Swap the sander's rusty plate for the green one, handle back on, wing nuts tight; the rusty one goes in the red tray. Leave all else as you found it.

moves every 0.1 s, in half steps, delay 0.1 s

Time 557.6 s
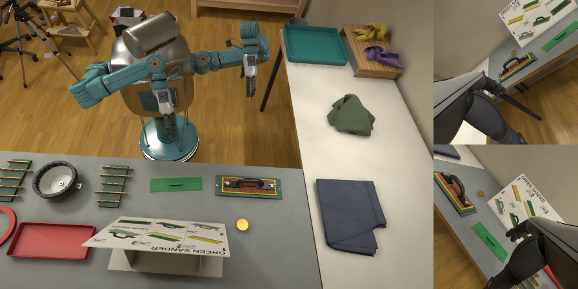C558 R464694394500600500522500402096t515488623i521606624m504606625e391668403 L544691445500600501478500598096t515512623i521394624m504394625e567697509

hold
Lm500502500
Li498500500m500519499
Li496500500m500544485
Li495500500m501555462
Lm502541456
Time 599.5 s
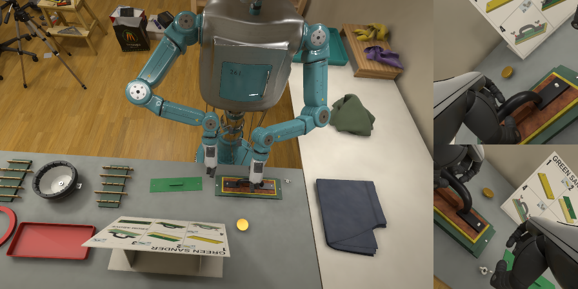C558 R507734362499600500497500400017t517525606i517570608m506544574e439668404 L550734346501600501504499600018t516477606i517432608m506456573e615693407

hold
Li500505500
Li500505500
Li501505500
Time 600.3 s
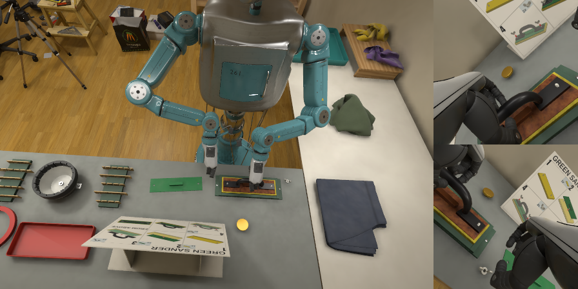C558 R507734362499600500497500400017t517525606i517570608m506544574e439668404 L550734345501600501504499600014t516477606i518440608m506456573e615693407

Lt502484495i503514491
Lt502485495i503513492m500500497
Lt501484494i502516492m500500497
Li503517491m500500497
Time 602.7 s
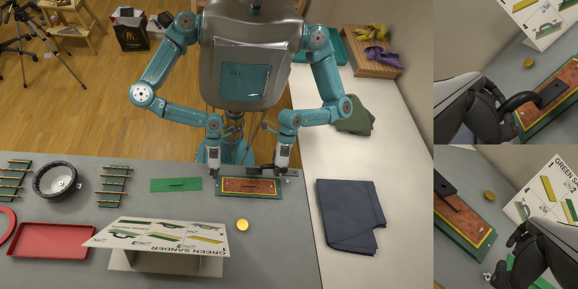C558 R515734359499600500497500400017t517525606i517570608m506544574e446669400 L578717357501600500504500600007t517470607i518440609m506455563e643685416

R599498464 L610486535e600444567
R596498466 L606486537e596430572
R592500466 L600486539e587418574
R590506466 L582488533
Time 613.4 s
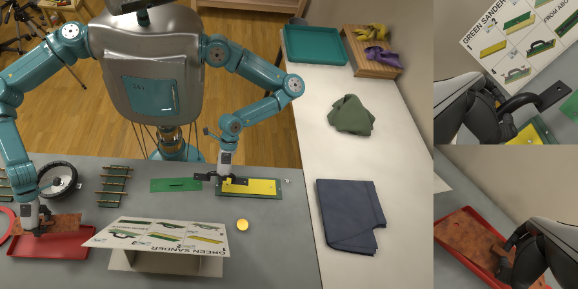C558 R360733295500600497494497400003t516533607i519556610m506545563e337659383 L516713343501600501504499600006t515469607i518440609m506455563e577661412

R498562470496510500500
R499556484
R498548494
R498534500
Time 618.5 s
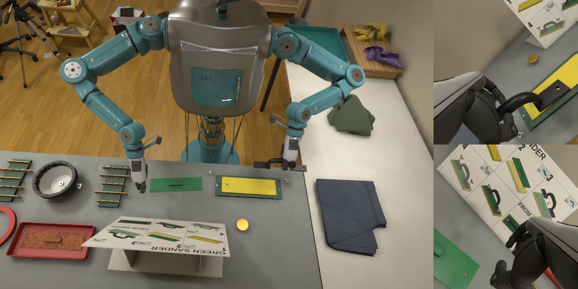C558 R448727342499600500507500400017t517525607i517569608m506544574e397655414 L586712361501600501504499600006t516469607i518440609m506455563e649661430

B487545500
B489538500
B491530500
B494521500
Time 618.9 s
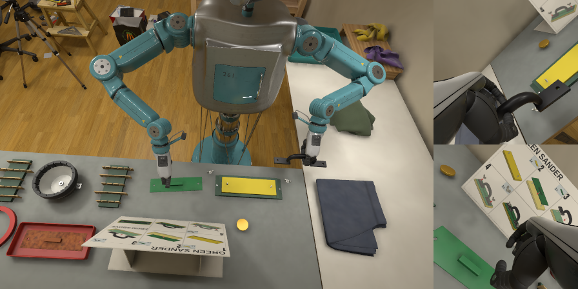C558 R469726348499600500507500400017t517525607i517569608m506544574e415655418 L607713366501600501504499600006t516469607i518440609m506455563e667661435

B497511500
hold
hold
hold
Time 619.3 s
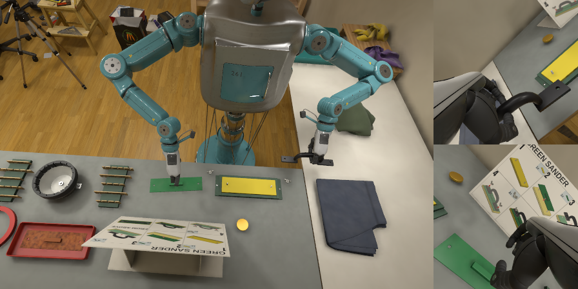C558 R471727348499600500507500400017t517525607i517569608m506544574e418655419 L609712366501600501504499600006t516469607i518440609m506455563e670661435

hold
hold
R496546502
R492588503
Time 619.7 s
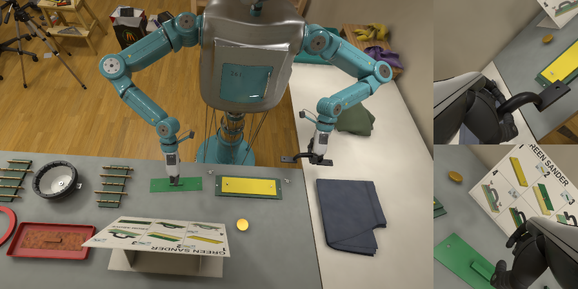C558 R471727348499600500507500400017t517525607i517569608m506544574e418656419 L609712366501600501504499600006t516469607i518440609m506455563e670661435

R492588505
R494562506
R496534504
hold
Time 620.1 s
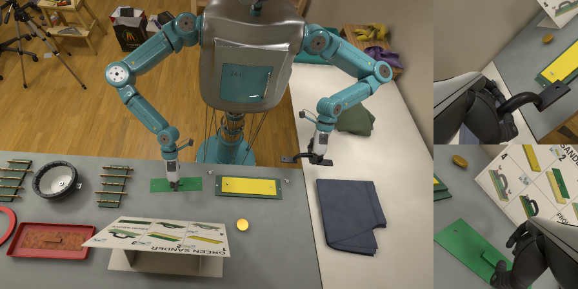C558 R470744349499600500507500400017t517525607i517569608m506544574e421663419 L609712366501600501504499600006t516469607i518440609m506455563e670661435

hold
hold
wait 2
R496498498 L498500500
hold
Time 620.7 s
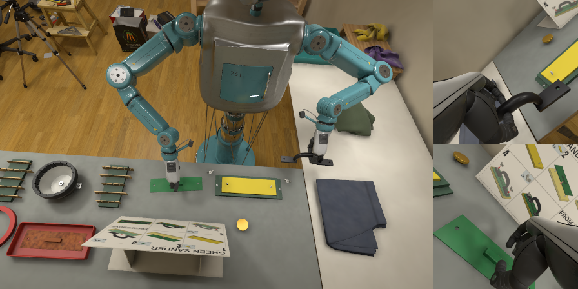C558 R469744349499600500507500400017t517525607i517569608m506544574e421663419 L609712366501600501504499600006t516469607i518440609m506455563e670661435

hold
hold
R500522500t500502499i500498499
R498542500t501508497i502492496m500500498
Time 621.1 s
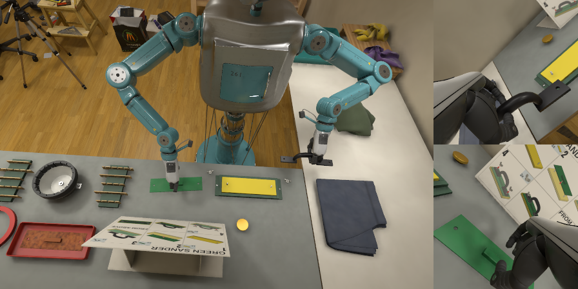C558 R469746349499600500507500400016t517525606i517569608m506544574e421663419 L609712366501600501504499600006t516469607i518440609m506455563e670661435

R498540500t500502499i500497499m499500500
R500524498t500508498i501493498m500500498e508508493
Rt500498502i499503502m500500501
R500502500
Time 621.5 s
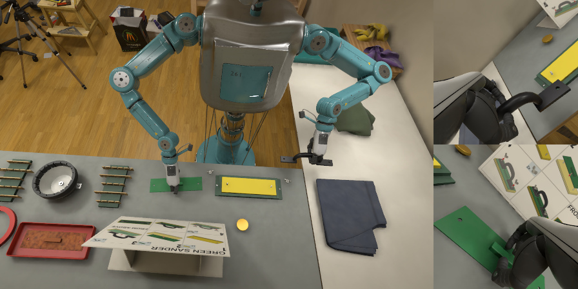C558 R469752349499600500507500400009t517530606i518564607m506543573e423666418 L609712366501600501504499600006t516469607i518440609m506455563e670661435

Rt500496502
Rt500501500i500497500
Rt500505500
Ri500495500
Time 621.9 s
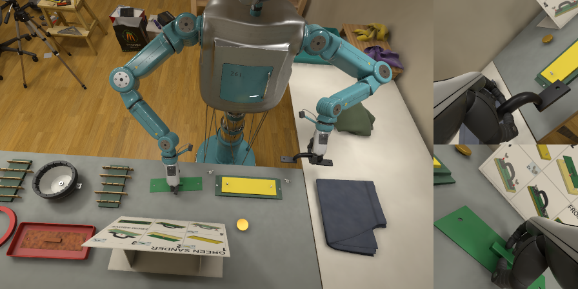C558 R469752349499600500507500400009t517530606i518564607m506543574e423666418 L609712366501600501504499600006t516469607i518440609m506455563e670661435

Rt500504500i500495500
Rt500498500
Ri501495500
Ri501495500
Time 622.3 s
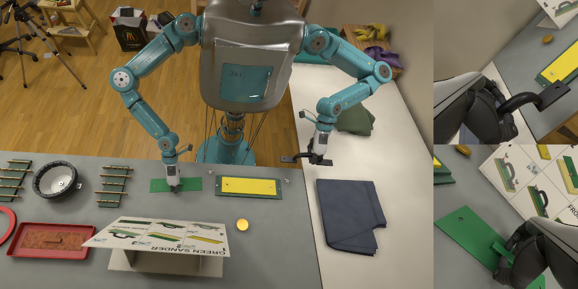C558 R469752349499600500507500400006t517530607i518558608m506543574e423666418 L609712366501600501504499600006t516469607i518440609m506455563e670661435

Ri501495500
Rt501508497i501494497m500500499
Rt502516493i502488492m500500497
Rt503521489i504484487
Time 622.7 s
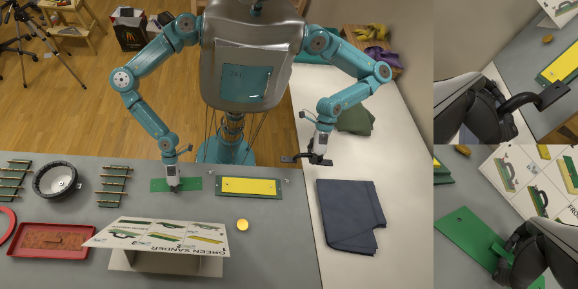C558 R469752349499600500507500400003t518532606i520556608m506544573e423666418 L609712366501600501504499600006t516469607i518440609m506455563e670661435

Ri503483487m500500497
Rt502522488i503480486m500500497
Rm500500497
R500502500m500500497
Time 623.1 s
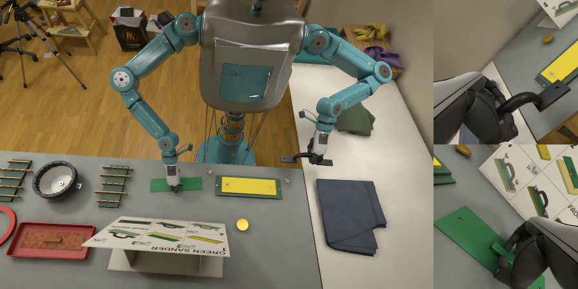C558 R469751349499600500507500400003t517533607i519557609m506544569e423666418 L609712366501600501504499600006t516469607i518440609m506455563e670661435

hold
R500498500t503521487i505480485m500500497
R500490500
R500478498m500500497
R502462498
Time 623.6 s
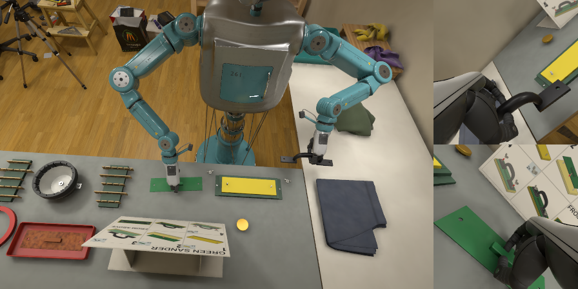C558 R469750349499600500507500400003t518533607i518557609m506544565e422665418 L609713366501600501504499600006t516469607i518440609m506455563e670661435

R514434499
R532412498i505479484m500501499
R562426498500502500500
R590458500500504500500e535504454 L500500500
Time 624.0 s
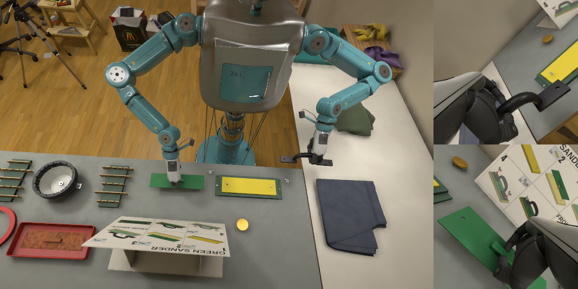C558 R473736349499600500506500400003t518533607i518557609m506544563e421660417 L609712366501600501504499600006t516469607i518440609m506455563e670661435

R608480499500504500500e554518441
R612490497500504500500e566526440
R612496497500504500500e576530443
R612498499500504500500e582530447
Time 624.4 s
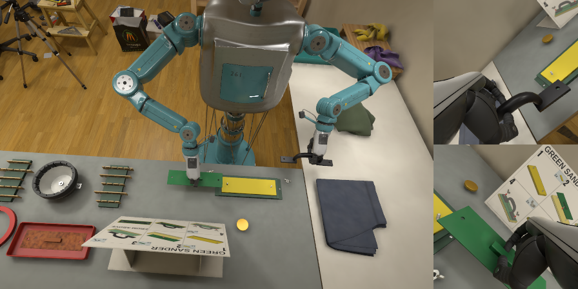C558 R496733348499600500503500400003t518533607i518557609m506545563e435666404 L609712366501600501504499600006t516469607i518440609m506455563e670661435

R612498499500504500500e587528452
R610500497500504500500e593524458
R611500495500504500500e599520462
R613498495500504498500e602518469
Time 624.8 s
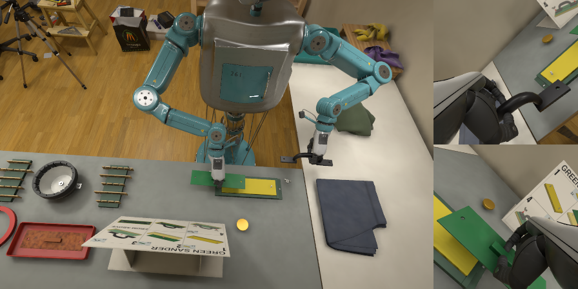C558 R520733348499600500500500400003t518533607i518557609m506545563e455671395 L609712366501600501504499600006t516469607i518440609m506455563e670661435

R611496495500504498500e604514475
R605494495498504500500e603508483
R586494496498504500500e587502490
R564494498e564500496
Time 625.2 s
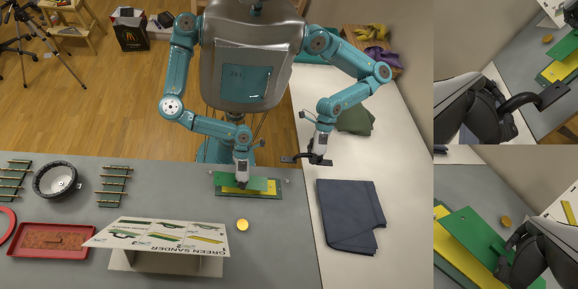C558 R543733347499600500497500400003t518533607i518557609m506545563e476673391 L609712366501600501504499600006t516469607i518440609m506455563e670661435

R532496500e534500498
R510498501e510500499
hold
hold
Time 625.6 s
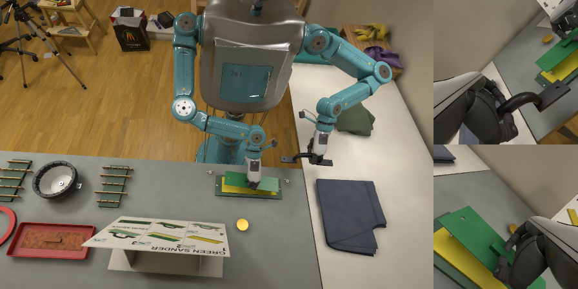C558 R549733347499600500496500400003t518533607i518557609m506545563e480673391 L609713366501600501504499600006t516469607i518440609m506455563e670661435

R498518502500494498500
R498538504498490496500
R496540504498490496500t501521487
R498528502500492498500
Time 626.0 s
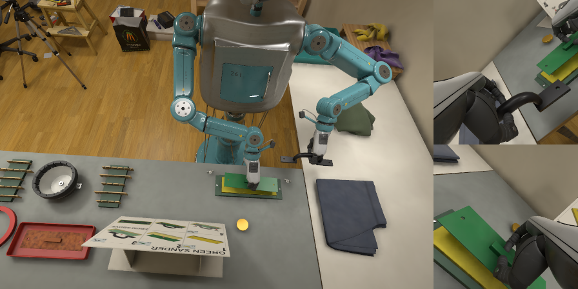C558 R549738347501600499501499400003t518533607i518557609m506545563e478676393 L609712366501600501504499600006t516469607i518440609m506455563e670661435

R500512502500496498500
hold
R500498500
hold
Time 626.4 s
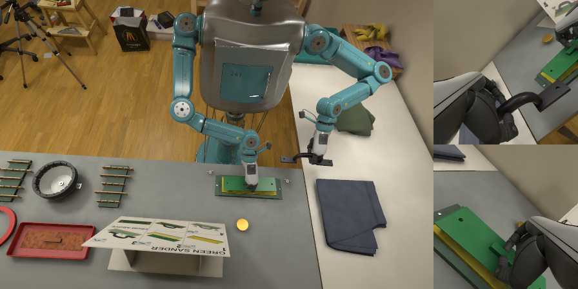C558 R549741347502600499503499400003t518533607i518557609m506545563e478677393 L609712366501600501504499600006t516469607i518440609m506455563e670661435

hold
R502500500498504500500
R502502498498508502500
R500502500498508502500
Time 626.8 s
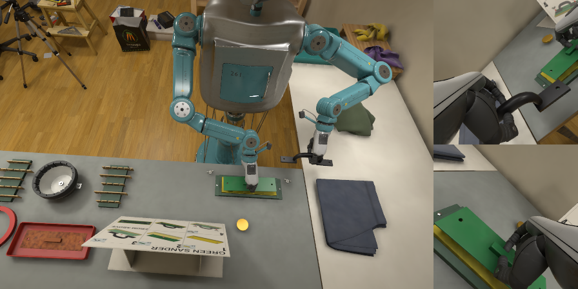C558 R549741347502600498500498400003t518533607i518557609m506545563e479677394 L609712366501600501504499600006t516469607i518440609m506455563e670661435

R500498500
hold
hold
R500500500
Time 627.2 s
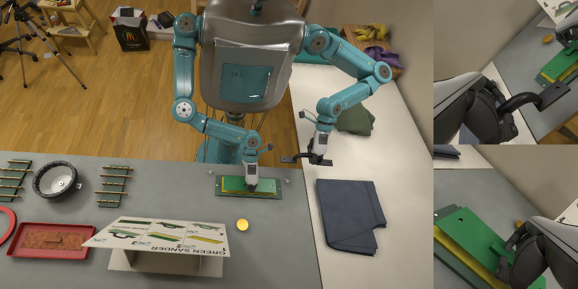C558 R549742347501600498499498400003t518533607i518557609m506545563e480678394 L609712366501600501504499600006t516469607i518440609m506455563e670661435

R500504500
R500508500
R500510500
R500510500
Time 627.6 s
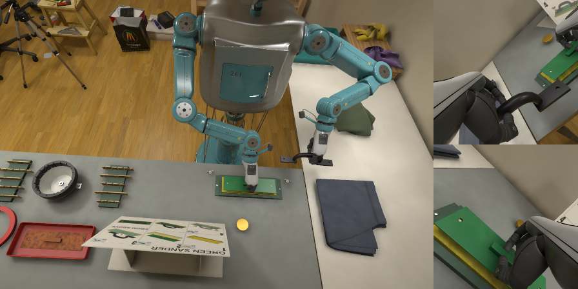C558 R549743347501600498499498400003t518533607i518557609m506545563e480678394 L609712366501600501504499600006t516469607i518440609m506455563e670661435

R500508500
R500508500
R500496500
hold
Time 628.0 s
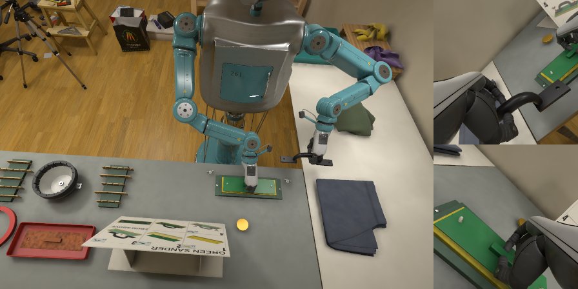C558 R549745347501600498499498400003t518533607i518557609m506545563e480679395 L609712366501600501504499600006t516469607i518440609m506455563e670661435

hold
hold
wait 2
R500490500500500498500
R500484500
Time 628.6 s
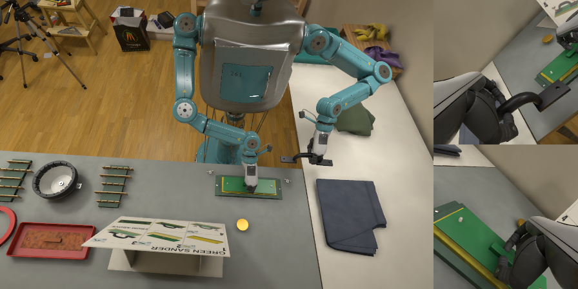C558 R549744347502600498499498400003t518533607i518557609m506545563e480679395 L609712366501600501504499600006t516469607i518440609m506455563e670661435

R500482500498500498500
R500484500
hold
Lt503485492
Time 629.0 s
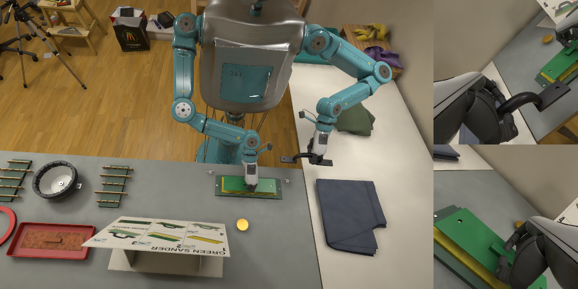C558 R549741347503600497499497400003t517533607i518557609m506545563e479678394 L609712366501600501504499600006t516469607i518440609m506455563e670661435

hold
hold
hold
hold
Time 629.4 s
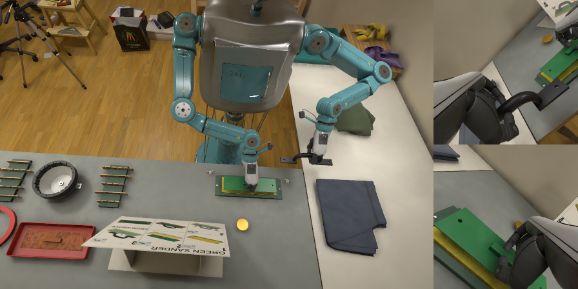C558 R549741347503600497499497400003t517533607i518557609m506545563e479678394 L609712366501600501504499600007t517470607i518440609m506455563e670661435

R502498502
hold
hold
Rt501520487i505479483
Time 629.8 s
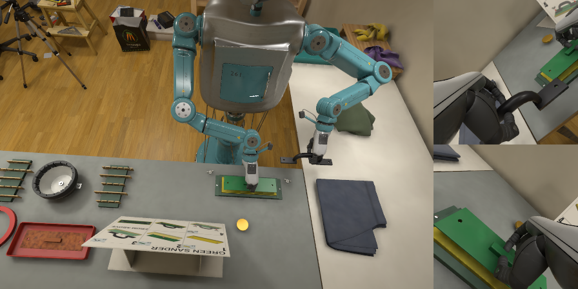C558 R549741347503600497499497400003t517533607i518557609m506545563e479678394 L609712366501600501504499600007t517470607i518440609m506455563e670661435

hold
hold
R500502500500500498500
R498506500
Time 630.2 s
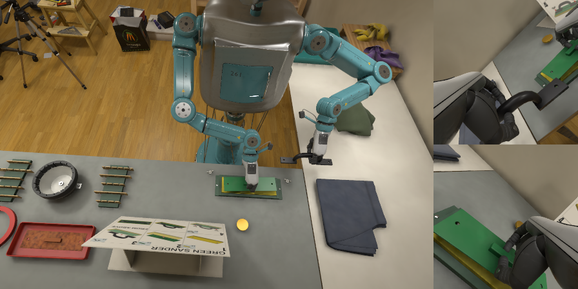C558 R549741347503600497499497400003t516533607i518557609m506545563e479678394 L609712366501600501504499600007t517470607i518440609m506455563e670661435

R498508500
R500508500
R500498500
hold
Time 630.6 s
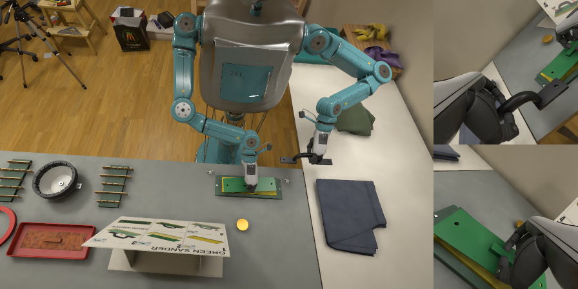C558 R549742347504600497499497400003t516533607i518557609m506545563e479679395 L609712366501600501504499600007t517470607i518440609m506455563e670661435

R500498500
hold
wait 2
R502492500498512500500
R502488502496520502500
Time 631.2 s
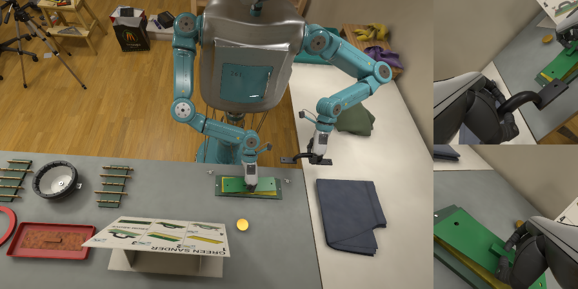C558 R549742347504600497498497400003t516533607i518557609m506545563e479679395 L609712366501600501504499600007t517470607i518440609m506455563e670661435

R502490502496516502500
hold
hold
hold
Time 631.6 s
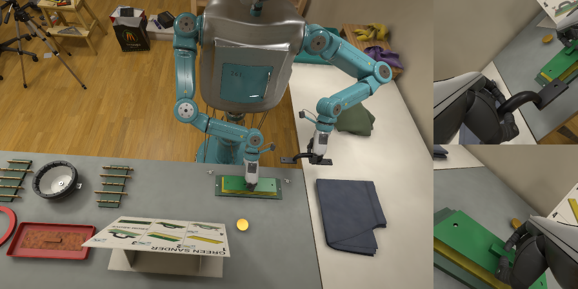C558 R549741347503600495488495401003t516533607i518557609m506545563e481680395 L609712366501600501504499600007t517470607i518440609m506455563e670661435

hold
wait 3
R500500500
R500504500498500498500
R500508500
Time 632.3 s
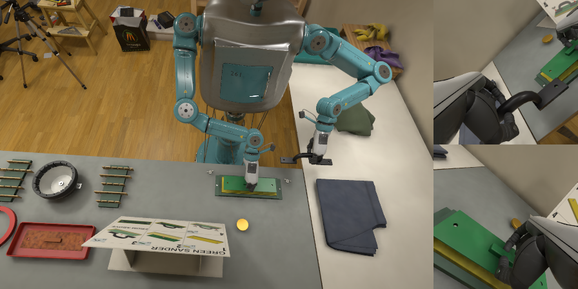C558 R549741347503600494488494401003t516533607i518557609m506545563e481680395 L609712366501600501504499600007t517470607i518440609m506455563e670661435

R500508500
R500508500500502500500
R500508500
R500508500
